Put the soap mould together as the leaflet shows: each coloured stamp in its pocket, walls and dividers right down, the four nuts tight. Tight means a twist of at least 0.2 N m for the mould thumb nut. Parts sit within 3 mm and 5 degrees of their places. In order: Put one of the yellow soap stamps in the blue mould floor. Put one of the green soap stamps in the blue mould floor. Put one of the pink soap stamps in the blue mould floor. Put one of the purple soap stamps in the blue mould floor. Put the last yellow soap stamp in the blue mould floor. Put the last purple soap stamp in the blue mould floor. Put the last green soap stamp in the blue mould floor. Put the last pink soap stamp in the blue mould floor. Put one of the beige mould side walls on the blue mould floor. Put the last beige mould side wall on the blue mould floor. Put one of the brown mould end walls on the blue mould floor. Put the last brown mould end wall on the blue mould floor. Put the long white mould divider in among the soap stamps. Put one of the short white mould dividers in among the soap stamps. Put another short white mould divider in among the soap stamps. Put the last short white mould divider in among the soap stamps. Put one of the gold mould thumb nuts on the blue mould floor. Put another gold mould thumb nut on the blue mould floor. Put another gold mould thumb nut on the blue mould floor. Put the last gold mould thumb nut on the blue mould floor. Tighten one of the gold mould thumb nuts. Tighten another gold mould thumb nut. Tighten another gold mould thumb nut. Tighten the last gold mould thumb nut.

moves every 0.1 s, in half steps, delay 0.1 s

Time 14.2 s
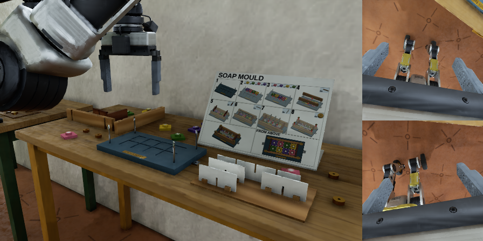C517 R474530403500600500595500470110e505464339 L407519445500600500595500470110e337483442

hold
R500494500 L500494500
R500480500e500482500 L500480500e500482500
R500466500e500464500 L500466500e500464500
R500462500e501458503 L500462500e499460502
R500474500e501470503 L500474500e499470502
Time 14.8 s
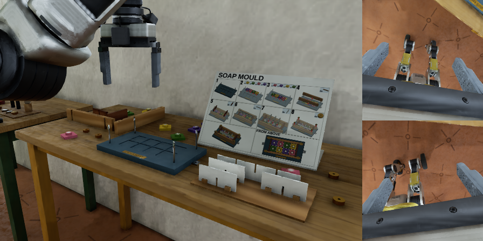C517 R474525403500600500595500470110e505460339 L407514445500600500595500470110e338479442

R500488500 L500488500
hold
hold
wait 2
B501500499
B507500493
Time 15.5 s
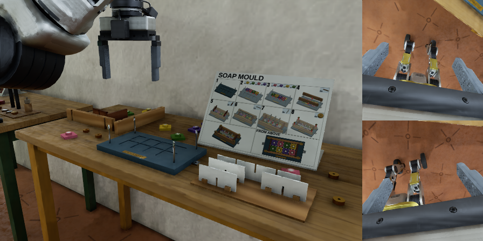C517 R474523403500600500595500470110e505456339 L407512445500600500595500470110e337475442

B518500483
B530499472
L504502506 B542498461
B551498452
L504502501 B558498445
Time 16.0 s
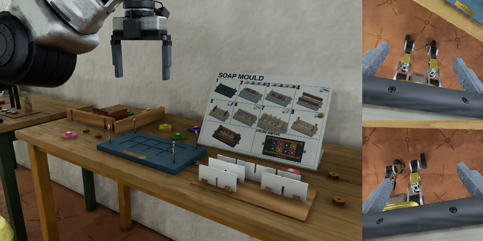C517 R482522408500600500593500463110e508456341 L418511454500600500593500463110e349475457

R502502501 B563497440
B566496437
R503500499 B567496437
B564496439
B560496443
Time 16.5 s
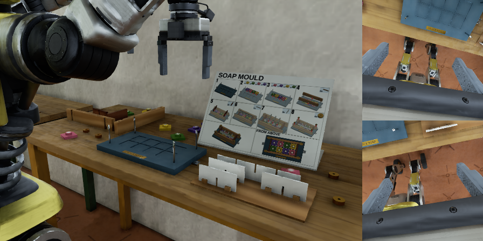C517 R507523417500600500583500444110e518457346 L455512477500600500583500444110e388475494

B553497449
B545498457
R498500499 B535499466
B524500477
L496498499 B511500488
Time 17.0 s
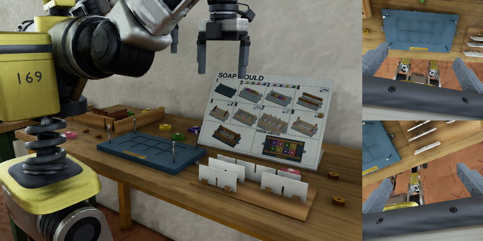C517 R528523420500600500571500430110e526457349 L488512488500600500571500430110e425475517

R498498499 B502500493
R496498499 B498500487
B498500474
B498500460
R503500499 L503500499 B497500448
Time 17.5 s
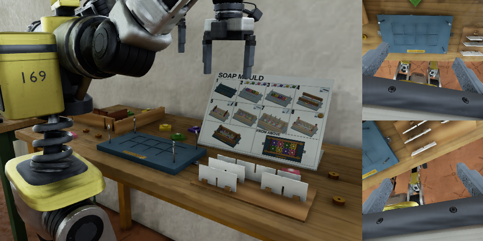C517 R530523416500600500567500426110e524456345 L494512486500600500567500426110e432475519

B496500439
R499500497 B495501431
L501500498 B495501426
B495501423
R501500498 B495500422
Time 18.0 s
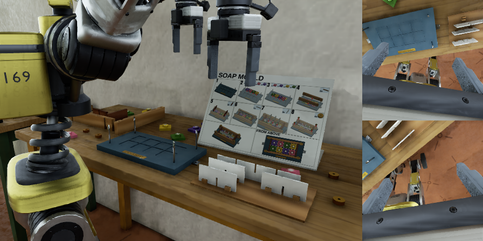C517 R528523392500600500548500412110e506457324 L508512468500600500548500412110e456475514

B495500423
B495500427
B495500433
B495500442
R499500502 B496500452
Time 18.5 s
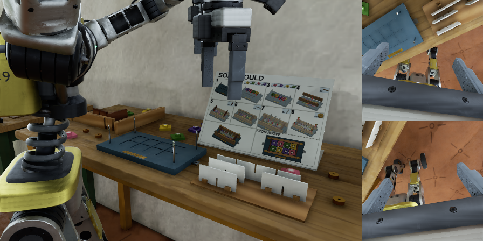C517 R516523362500600500520500402110e473457302 L520512440500600500521500402110e485475498

B497500463
R501500503 B499500475
L501500503 B500500488
R501500503 L501500504
hold
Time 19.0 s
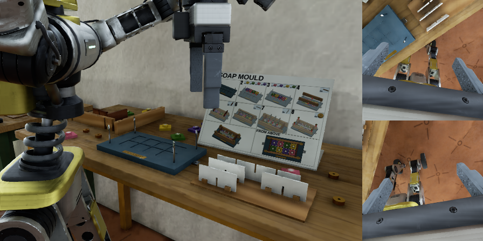C517 R510523353500600500511500401110e464456299 L522512430500600500511500401110e492475493

hold
hold
hold
hold
L493506519
L486514539
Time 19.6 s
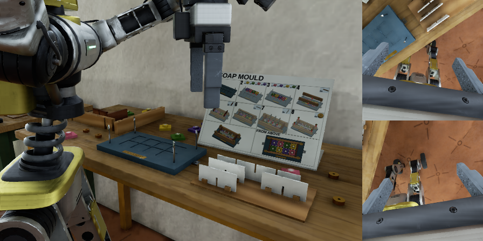C517 R510523353500600500511500401110e464456299 L522512431500600500511500401110e491475494

L477524564
L470530583
L466534594
L464534598
L464536598e428532576
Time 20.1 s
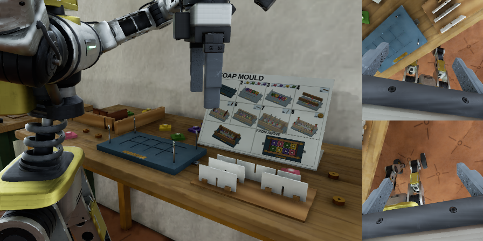C517 R510523353500600500511500401110e464456299 L516518448500600500511500401110e483482510

L464534598e421532569
L464534598e418534561
L464536598
L464536598500498500500
L466536598500494500500
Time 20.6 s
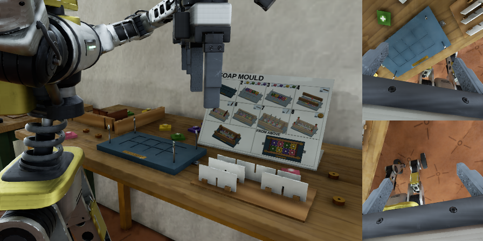C517 R510523353500600500511500401110e464457299 L507528475500600499511499401110e462491528

L464534598503492499500
L463534600503490499500
L463536600501486496500
L466536598501482496500
L466536598501480496500
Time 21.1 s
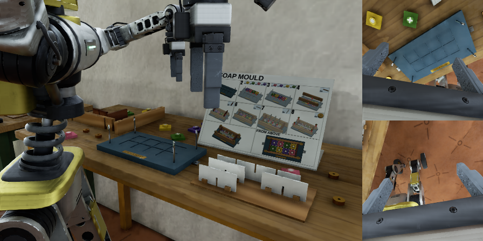C517 R510523353500600500511500401110e464457299 L498537501502600500519499402110e436501536

L466534598504476495500
L466534598504472495500
L466536598502470494500e435518487
L468536599503468492500e440518484
L467534596505464491500e452516485
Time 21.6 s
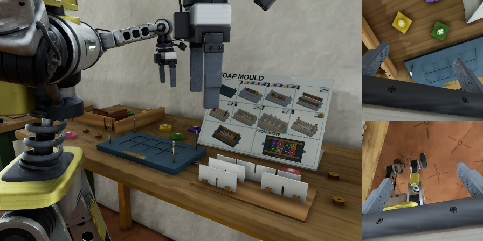C517 R510523353500600500511500401110e464457299 L489547528506600502541499409110e415506535

L469530591507464492500
L471530585507464494500
L472528581507464494500
L474526578507462494460
L473524573508462495460
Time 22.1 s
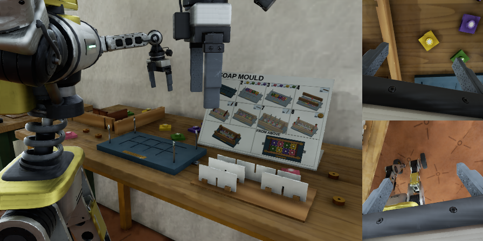C517 R510523353500600500511500401110e464456299 L481556554511599511570500429110e404509531

L475524569508464495460e491504497
L475524568508464496468e496506499
L477522568508464496500e502504501
L477522568508464496500e506498502
L475522568510464497500e508498503
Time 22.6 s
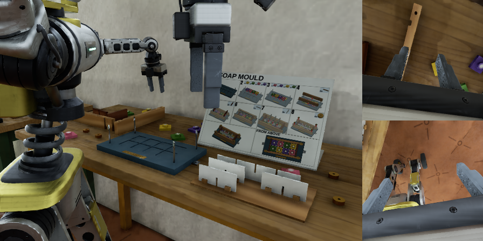C517 R510523353500600500511500401110e464457299 L475561571510597520589500454048e403509531

L475522568510464497500e511500504
L475522568510464497500e513500505
L473524567510464497500e515498506
L474526565509464499500e524498509
L473528567509464499500
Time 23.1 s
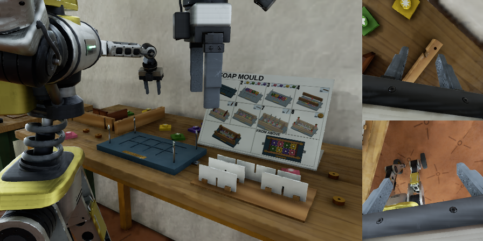C517 R510523353500600500511500401110e464456299 L468568589504595530599500486048e406509532

L475530568511464500500
L475538563508466501500
L477542558508468501500
L483542541506476502500
L490538522504488501500
